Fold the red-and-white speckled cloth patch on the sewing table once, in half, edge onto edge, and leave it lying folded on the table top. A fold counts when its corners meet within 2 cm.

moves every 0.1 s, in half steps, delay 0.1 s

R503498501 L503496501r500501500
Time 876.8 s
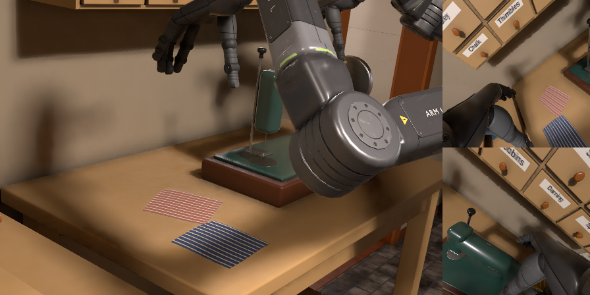C516 R553538583500600500421500562096t515488623i521606624m504606625r487607622l472604602e621516625 L496538488500600500579500438096t515512623i521394624m504394625r487393622l472396602e539541421

L504506505500506500500t500494501i500506501m500506500r500506500l500504502
L506520511500514500500t500489501i500511501m500512500r500512500l500509504
L509538518501524502500t500488501i500512501m500512500r500512500
L509548525501530502500t500488500i500512500m500512500r500512500l500504502
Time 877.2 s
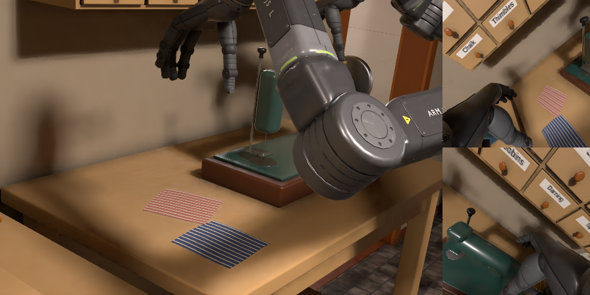C516 R553538583500600500421500562096t515488623i521606624m504606625r487607622l472604602e621516625 L497544491500600500570500429078t515500624i521407626m504406625r488406622l472404606e542541418

L510554528500534500500t500488500i500511500m500512500r500511500l501506503
L511556530500536500500t500489500i500505500m500503500r500505500l501507503
L509558531500536500500t500499500m500501500l500509502
L511558530500536500500t500497500i500502500m500502500r500502500e494552519
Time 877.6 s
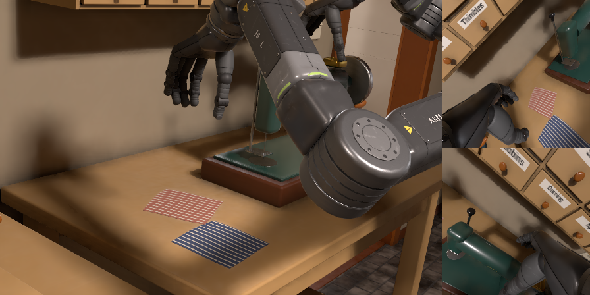C516 R553538583500600500421500562096t515488623i521606624m504606625r487607622l472604602e621516625 L498556497500600500550500413062t515490624i521414626m504413625r488413622l472413609e542548419

L511556530500536500500t501483498i500510499m500507499l500502500
L511556530500536500500t500499500i500501500m500502500
L510556528501536502500i500498500m500501500
L510556528503536501500m500499500
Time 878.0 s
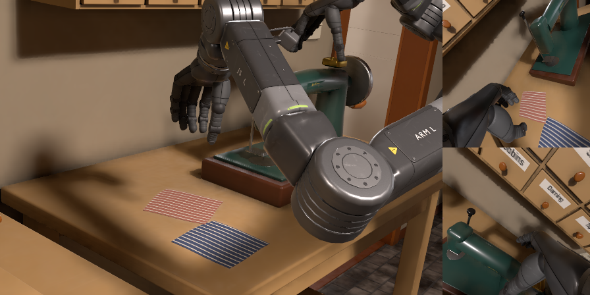C516 R553538583500600500421500562096t515488623i521606624m504606625r487607622l472604602e621516625 L500567503500600500528500404054t515486624i521418626m504417625r488416622l473414609e541557423

L510558528500536500500
L511556530500534500500
L511558530500534500500t500501500
L510556528500536500500
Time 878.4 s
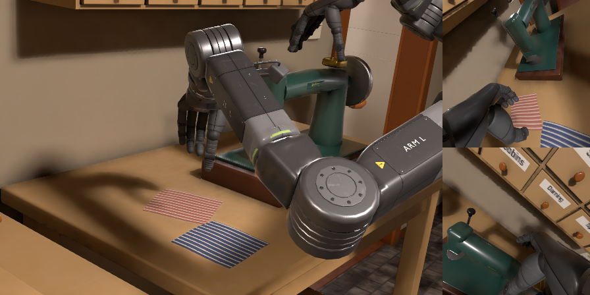C516 R553538583500600500421500562096t515488623i521606624m504606625r487607622l472604602e621516625 L501580509500600500503500400058t515489624i521417625m504417625r488416622l473414609e540565429

L508556529500536500500
L508556529500536500500
L509550526501532502500
L509538520501524502500
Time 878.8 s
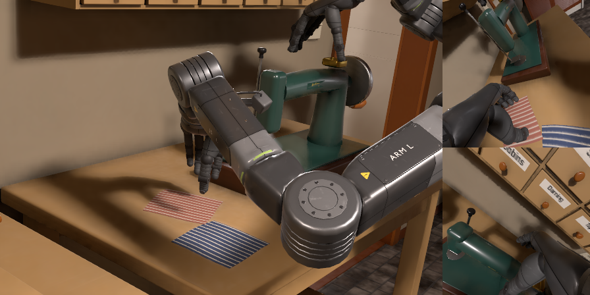C516 R553538583500600500421500562096t515488623i521606624m504606625r487607622l472604602e621516625 L503592515500600500478500403058t515490624i521417625m504417625r488416622l473414609e538571436

L506520511500514500500
L504506505
hold
hold
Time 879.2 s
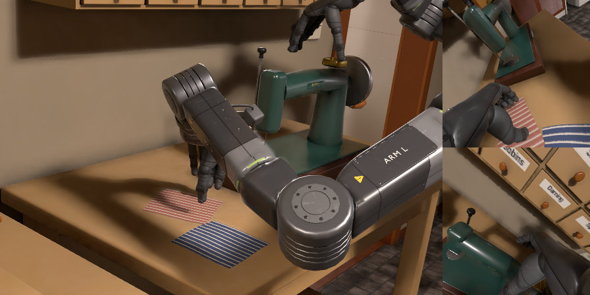C516 R553538583500600500421500562096t515488623i521606624m504606625r487607622l472604602e621516625 L503595516500600500471500404058t515490624i521417625m504417625r488416622l473414609e538573438

L502498499
hold
hold
L504496499
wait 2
L503498501
L503512501
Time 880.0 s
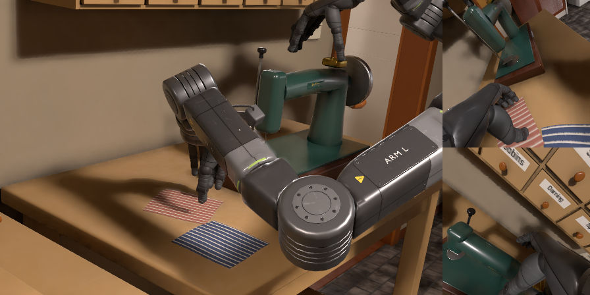C516 R553538583500600500421500562096t515488623i521606624m504606625r487607622l472604602e621516625 L503595516500600500472500404058t515490624i521417625m504417625r488416622l473414609e538573438

L503526501501500502500
L502530499
L502524499
L503512501
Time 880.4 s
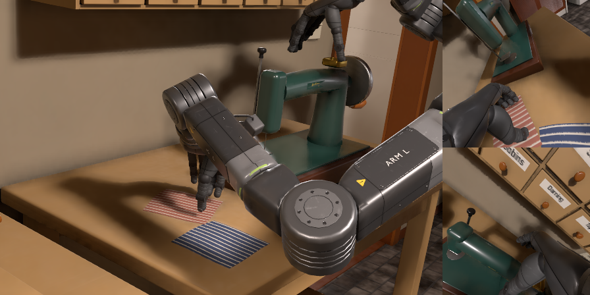C516 R553538583500600500421500562096t515488623i521606624m504606625r487607622l472604602e621516625 L503600516500600501472501404058t515490624i521417625m504417625r488416622l473414609e540575437

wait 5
L503496501
hold
hold
hold
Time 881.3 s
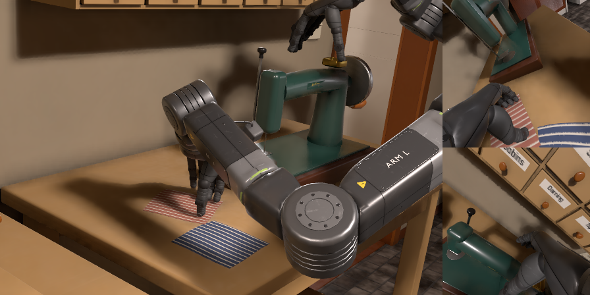C516 R553538583500600500421500562096t515488623i521606624m504606625r487607622l472604602e621516625 L503601516500600501472501404058t515490624i521417625m504417625r488416622l473414609e540575437

hold
L502502499
L502506499
L503506501
L503506501
hold
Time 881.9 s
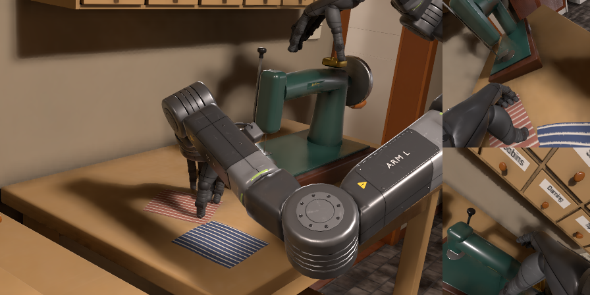C516 R553538583500600500421500562096t515488623i521606624m504606625r487607622l472604602e621516625 L503602516499600501472500404059t515490624i521417625m504417625r488416622l473414609e540575437

hold
hold
Lt502485500i500512500m500511501r500513500l498509501
Lt502480500i501511501m500510502r499512501l498514502
Li500511501m500510501r499512500l499513501
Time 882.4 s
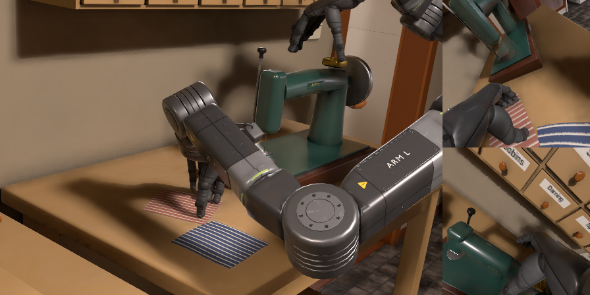C516 R553538583500600500421500562096t515488623i521606624m504606625r487607622l472604602e621516625 L503602516499600501472501404048t515485625i521423626m504422626r487423622l471420610e540575437

Li500511500m500511500r500511500l501509500
Lm500510499l501505499
Ll501504499
Ll501503499
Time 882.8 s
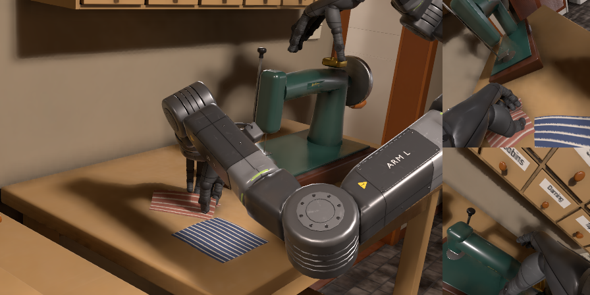C516 R553538583500600500421500562096t515488623i521606624m504606625r487607622l472604602e621516625 L503602517500600502472501404022t517471625i521434626m504435626r487436622l472432610e540575437

hold
hold
L505470496496496499500t498503500i500498499m500497500r500496500l500496500
L506446494496492499500t498505500i500496499m500496500r500495500l500495500
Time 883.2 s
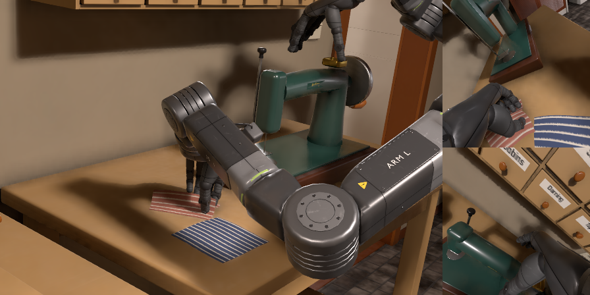C516 R552538583501600500421500562096t515488623i521606624m504606625r487607622l472604602e620516625 L503598516500600500474500404023t516472624i521434625m504434625r487434622l472432609e540575437

L509450495499482503500i500496500
L511474494499470504500t499502500i500498500
L509488497501464504500
L506492498502464506500
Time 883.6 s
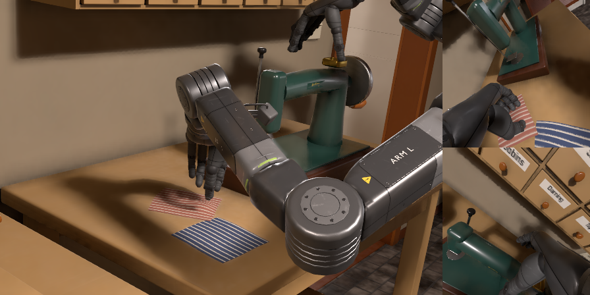C516 R553537583500600500421500562096t515488623i521606624m504606625r487607622l472604602e621516625 L505593515498600500494500400029t515475624i521431625m504432625r487431622l472429609e541571432

L506496498502464506500
L506494498504464505500
L506496498504464505500
L506496498504464505500
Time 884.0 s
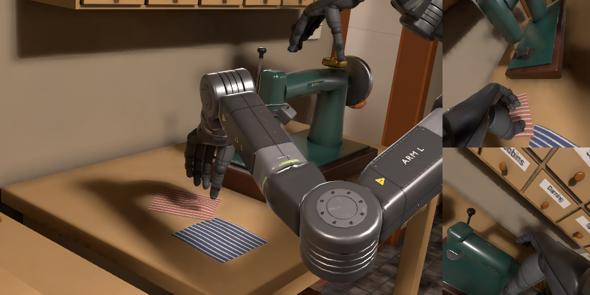C516 R553538583500600500421500562096t515488623i521606624m504606625r487607622l472604602e621516625 L505593514494600501521502402029t515475624i521431625m504432625r487431622l472429609e545570426

L506496500504464505500
L506496500503464503500
L506498498503464503500
L506498498504464505500
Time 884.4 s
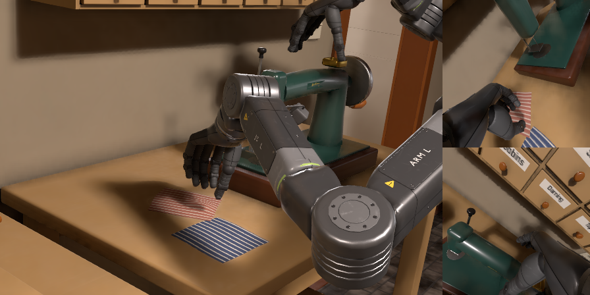C516 R553538583500600500421500562096t515488623i521606624m504606625r487607622l472604602e621516625 L506593514491600502545506411029t515475624i521431625m504432625r487431622l472429609e547571424

L508498499506464504500
L508500499505464502500
L506502500503466503500
L506502500504466505500
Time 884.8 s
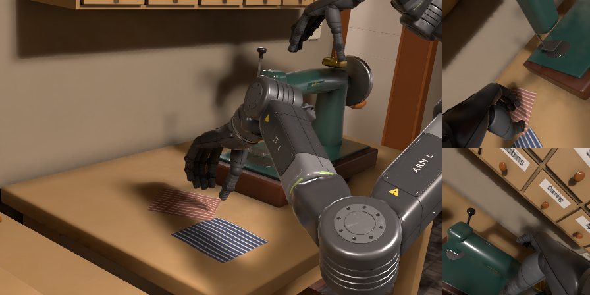C516 R553538583500600500421500562096t515488623i521606624m504606625r487607622l472604602e621516625 L507593514488599502564509424029t515475624i521431625m504432625r487431622l472429609e550574424

L509502501506464504500
L509504501506464504500
L507504502506464504500
L507504502507464502500
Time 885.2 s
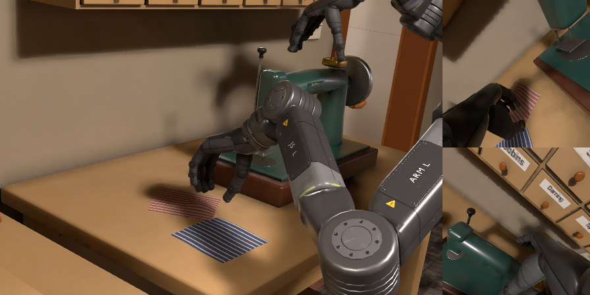C516 R553538583500600500421500562096t515488623i521606624m504606625r487607622l472604602e621516625 L508594514484599504583515447029t515475624i521431625m504432625r487431622l472429609e551581428

L507504502507464502500
L507506502506466504500
L507506502506470504500
L506506500505474502500
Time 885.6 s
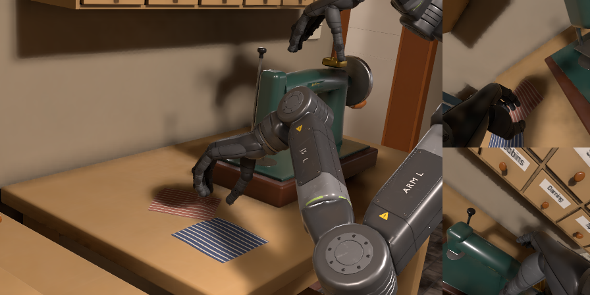C516 R553538583500600500421500562096t515488623i521606624m504606625r487607622l472604602e621516625 L508596515482598504592519466029t515475624i521431625m504432625r487431622l472429609e553588434

L504502501
L504498501500496500500
hold
hold
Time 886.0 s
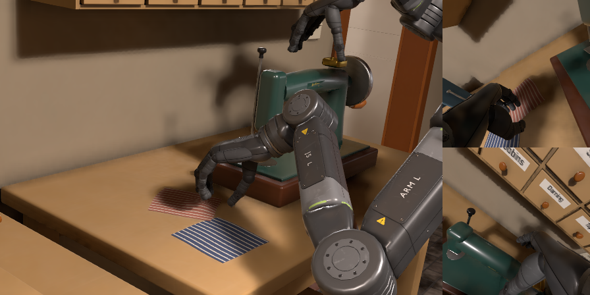C516 R553538583500600500421500562096t515488623i521606624m504606625r487607622l472604602e621516625 L509596514481598504594519473029t515475624i521431625m504432625r487431622l472429609e553589436

L499498498497512499500t500502500i500498500m500497500r500497499l500497500
L499496496497524497500t500506500i500494500m500494500r500494499l500494500
L498496494494532496500
L497496492494536496500r500497500
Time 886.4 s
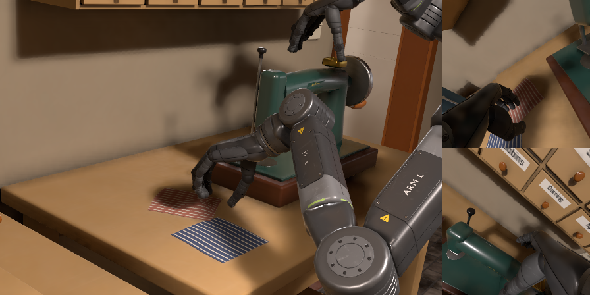C516 R553538583500600500421500562096t515488623i521606624m504606625r487607622l472604602e621516625 L508596514484599504590517459038t515480624i521426625m504427625r487426621l472424609e553585431

L495496491492538494500
L495496491494540494500
L494496489494538494500
L493496487494538494500
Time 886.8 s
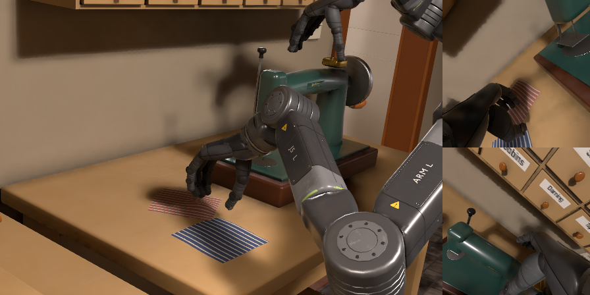C516 R553538583500600500421500562096t515488623i521606624m504606625r487607622l472604602e621516625 L507596512489599503575510435040t515481624i521425625m504426625r487426621l472423609e552577423

L493496487495538491500
L493498487495538491500
L493504486495538491500
L493512486497536492500
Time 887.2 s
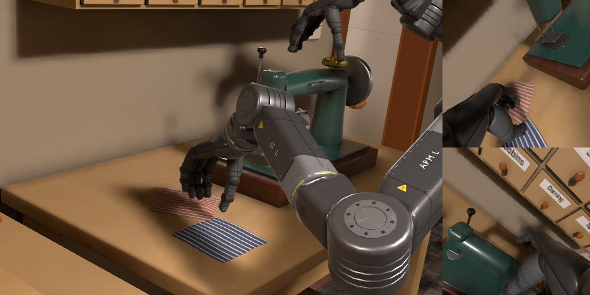C516 R553538583500600500421500562096t515488623i521606624m504606625r487607622l472604602e621516625 L505597508497600501552502414040t515481624i521425625m504426625r487426621l472423609e551569419

L495520487498528494500
L497526491499520496500
L501518496
L502506499499502498500
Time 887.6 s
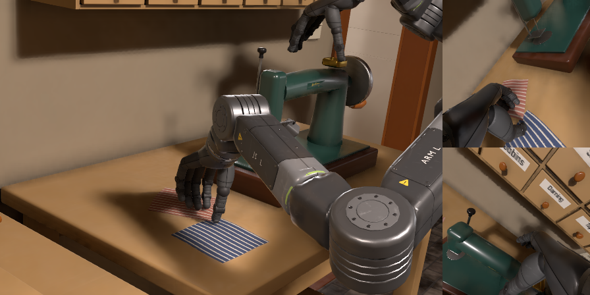C516 R553538583500600500421500562096t515488623i521606624m504606625r487607622l472604602e621516625 L504601507500600500541500409040t515481624i521425625m504426625r487426621l472423609e551568418

hold
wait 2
L502500499
L502502499
L503502501
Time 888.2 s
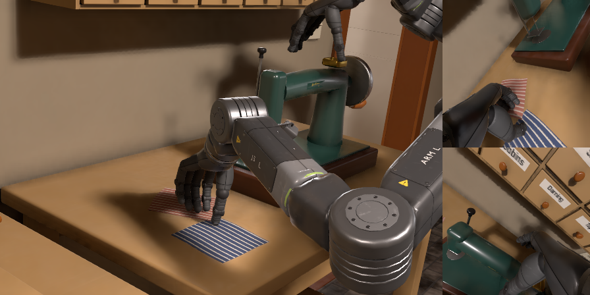C516 R553538583500600500421500562096t515488623i521606624m504606625r487607622l472604602e621516625 L504602507500600500541500409040t515481624i521425625m504426625r487426621l472423609e551568419

L503504501
Lm500499500
L502504499t501499500
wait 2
Lt499512500i500488500m500487500r500487500l502498501
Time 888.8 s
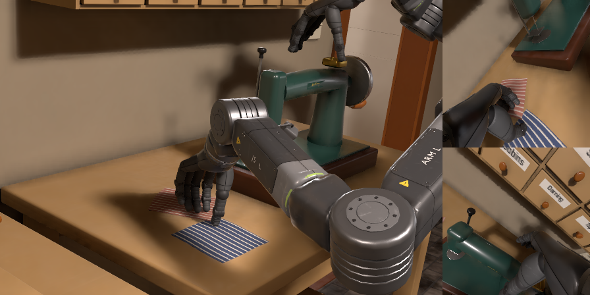C516 R553538583500600500421500562096t515488623i521606624m504606625r487607622l472604602e621516625 L504602507500600500541500409041t515481624i521425625m504425625r487425621l472423610e551569419

hold
Ll502497500
Ll500495500
Lt500502500l499495500
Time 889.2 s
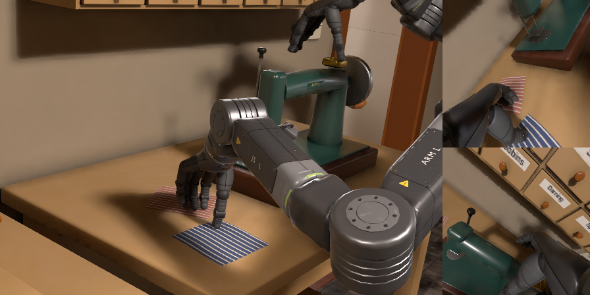C516 R553538583500600500421500562096t515488623i521606624m504606625r487607622l472604602e621516625 L504602507500600500541500409063t513492624i521414625m504415625r487413621l474416610e551569419

Ll499495500
Ll499494499
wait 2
L503480501500502500500t502500500i500501500m500500501r500501500l500501500
L503464503500506500500
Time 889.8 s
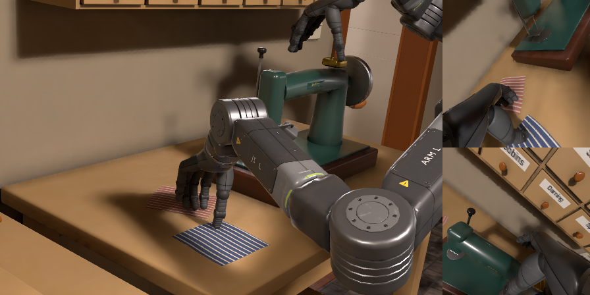C516 R553538583500600500421500562096t515488623i521606624m504606625r487607622l472604602e621516625 L504600507500600500540500408063t514492624i521415625m504414625r487413621l473412609e551568419

L501466515500516500500
L502480525500528500500
R504498501 L500490530500536500500
L500494530500538500500
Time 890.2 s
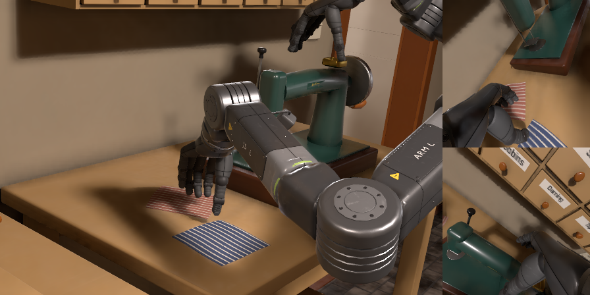C516 R553538583500600500421500562096t515488623i521606624m504606625r487607622l472604602e621516625 L504596511500600500524500403062t515492624i521415625m504414626r487414621l473412609e546567423

L499496532500536500500
L501496532500536500500
L501496532500538500500
L500496530502536499500
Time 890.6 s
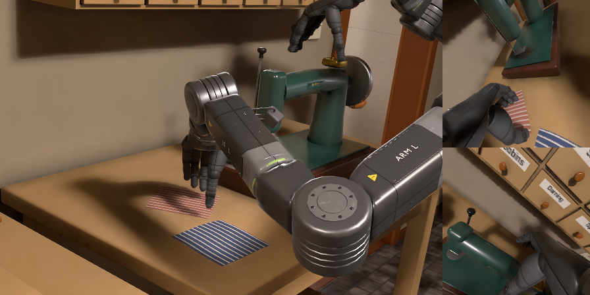C516 R553538583500600500421500562096t515488623i521606624m504606625r487607622l472604602e621516625 L503596517500600500497500400062t515492624i521415625m504414626r487414621l473412609e540571433

L501496527502530499500
L501496521501524502500
hold
L501498504500504500500
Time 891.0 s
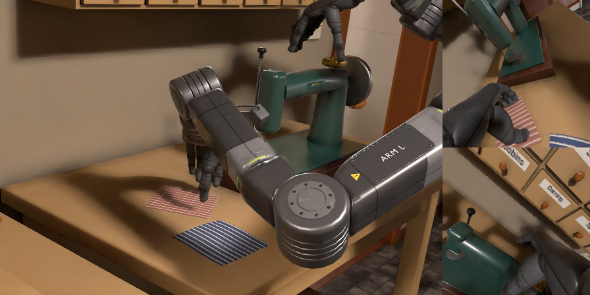C516 R553538583500600500421500562096t515488623i521606624m504606625r487607622l472604602e621516625 L503596522500600500480500402062t515492624i521415625m504414626r487414621l473412609e537573440

hold
hold
L503510501500498500500
L503522501500496500500
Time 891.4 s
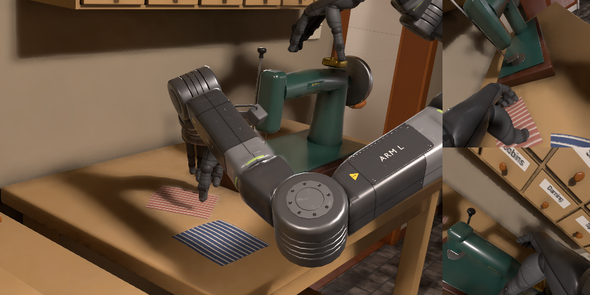C516 R553538583500600500421500562096t515488623i521606624m504606625r487607622l472604602e621516625 L503598522501600500480500402062t515492624i521415625m504414626r487414621l473412609e537573440

L503524501
L503516501501498502500
L502508499
L502502499
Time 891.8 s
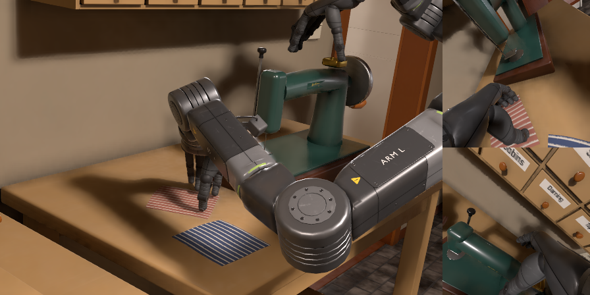C516 R553538583500600500421500562096t515488623i521606624m504606625r487607622l472604602e621516625 L503601522500600500481500402062t515492624i521415625m504414626r487414621l473412609e538575439

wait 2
L503498501
L503502501
L503504501
L502504499
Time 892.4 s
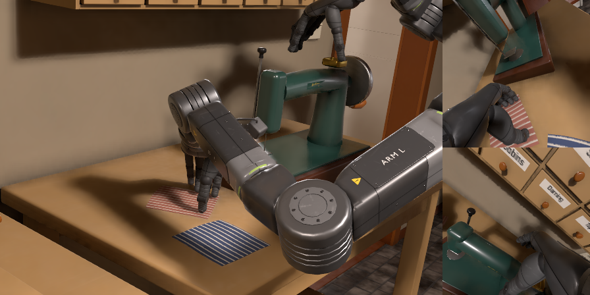C516 R553538583500600500421500562096t515488623i521606624m504606625r487607622l472604602e621516625 L503602522500600501481501402062t515492624i521415625m504415625r487414621l473412609e538575439

L502506499
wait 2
Lt500499500
hold
Lm499499500
hold
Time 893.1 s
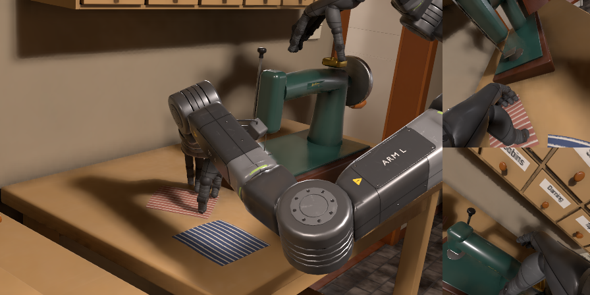C516 R553538583500600500421500562096t515488623i521606624m504606625r487607622l472604602e621516625 L503602522500600501481501402062t515492624i521415625m504415625r487414621l473412609e538575439

Lt502483500i500512500m500512500r500513500l497506501
Lt502476501i501509502m499509503r499511502l497514502
Li501508501m500509502r499511501l498514502
Li500510501m500511501r500511500l501512500
Lt501494499i499512499m500512499r501512499l501508499
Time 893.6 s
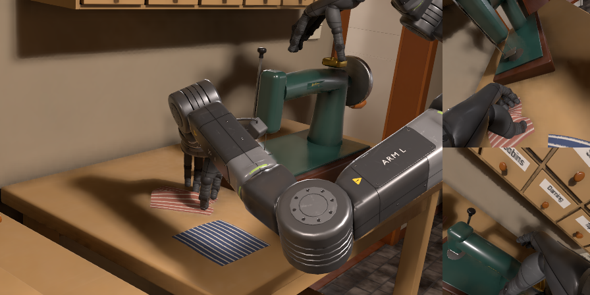C516 R553538583500600500421500562096t515488623i521606624m504606625r487607622l472604602e621516625 L503601522499600501481501402032t517472625i522425626m504424627r486427623l470427612e538575439

Li499512499m500512499r501510499l501505499
Lm500508499l502505499
Ll502504499
hold
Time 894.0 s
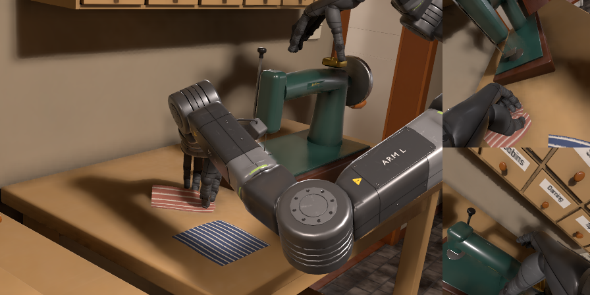C516 R553538583500600500421500562096t515488623i521606624m504606625r487607622l472604602e621516625 L503602522500600501481501402016t517469625i521438626m504439626r487439621l472436610e538575439

hold
L502492499t498502500i500498500m500497500r500496500l500497500
L504484499t498507500i500493500m500493500r500492500l500493500
L504470499
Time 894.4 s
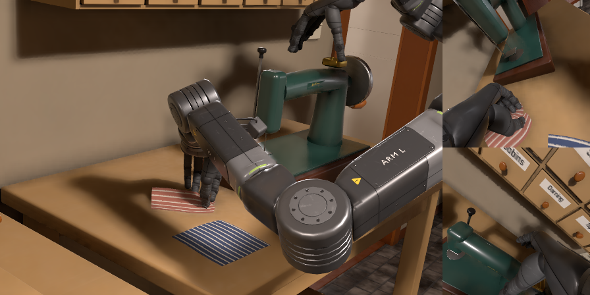C516 R553538583500600500421500562096t515488623i521606624m504606625r487607622l472604602e621516625 L503600522500600500481500402024t515473625i521434626m504434625r487433621l473432610e538574439

L505460496t499504500
L504468499i500499500r500499500
hold
hold
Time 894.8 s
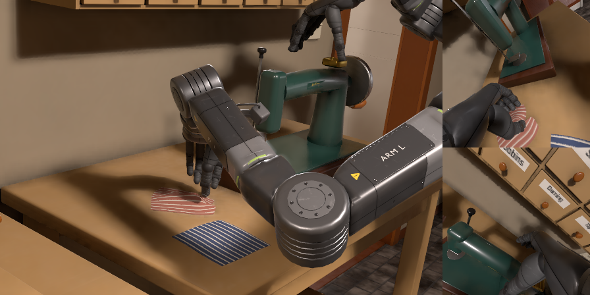C516 R553538583500600500421500562096t515488623i521606624m504606625r487607622l472604602e621516625 L503595522500600500481500402029t515475625i521431626m504432626r487431622l473430609e537573439

hold
L502498499
hold
L504496499500492500500
L504492499501480502500
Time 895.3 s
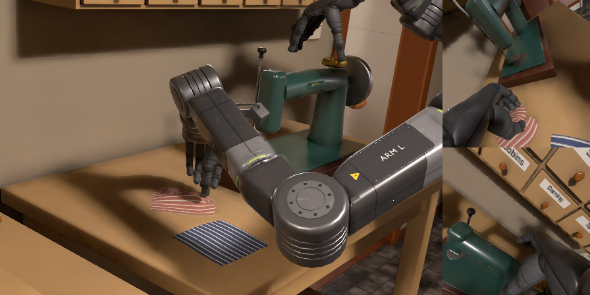C516 R553538583500600500421500562096t515488623i521606624m504606625r487607622l472604602e621516625 L503595522500600500483500401029t515475625i521431626m504432626r487431622l473430609e537573439

L506490498499470504500
L508490499500466506500
L508490499502464506500
L506490498504464505500
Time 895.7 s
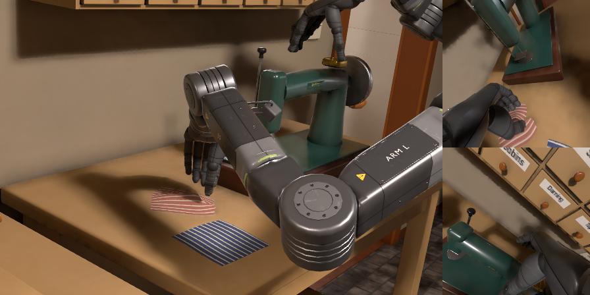C516 R553538583500600500421500562096t515488623i521606624m504606625r487607622l472604602e621516625 L504594521496600500507501400029t515475625i521431626m504432626r487431622l473430609e540571434

L506490498504464505500
L506492498502462506500
L508494499502462506500
L508494499504464505500
